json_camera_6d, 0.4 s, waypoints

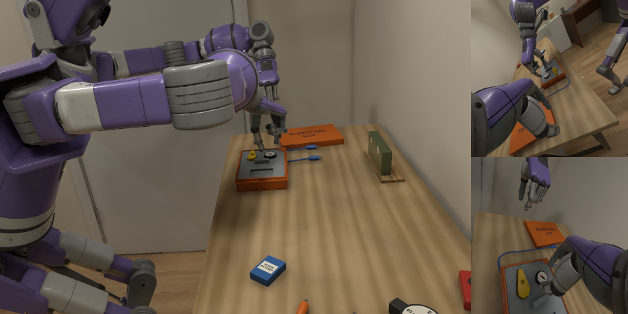R 84 -36 994, 11 91 41, 77 -34 54, 22, tips 15 21 124, 15 73 125, 6 43 73, -10 40 66. L 91 -149 1185, 11 91 41, -5 -40 91, 22, tips 16 -21 125, 15 -72 126, 7 -43 74, -10 -40 66. Base. Camera 451, -11 -91 -41
{"right": {"position": [0.084, -0.036, 0.994], "rotation": [-0.631, -0.252, 0.734, 0.768, -0.338, 0.544], "gripper": 0.022, "thumb": [0.015, 0.021, 0.124], "index": [0.015, 0.073, 0.125], "middle": [0.006, 0.043, 0.073], "ring": [-0.010, 0.040, 0.066]}, "left": {"position": [0.091, -0.149, 1.185], "rotation": [-0.993, 0.121, 0.003, -0.046, -0.403, 0.914], "gripper": 0.022, "thumb": [0.016, -0.021, 0.125], "index": [0.015, -0.072, 0.126], "middle": [0.007, -0.043, 0.074], "ring": [-0.010, -0.040, 0.066]}, "base": [0.000, 0.000, 0.000]}

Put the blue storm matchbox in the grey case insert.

{"right": {"position": [0.083, -0.036, 0.991], "rotation": [-0.631, -0.252, 0.734, 0.768, -0.338, 0.544], "gripper": 0.036, "thumb": [0.015, 0.009, 0.124], "index": [0.015, 0.085, 0.125], "middle": [0.006, 0.043, 0.075], "ring": [-0.010, 0.040, 0.065]}, "left": {"position": [0.091, -0.149, 1.185], "rotation": [-0.993, 0.121, 0.003, -0.046, -0.403, 0.914], "gripper": 0.022, "thumb": [0.015, -0.021, 0.125], "index": [0.015, -0.071, 0.126], "middle": [0.007, -0.043, 0.074], "ring": [-0.010, -0.040, 0.066]}, "base": [0.000, 0.000, 0.000]}
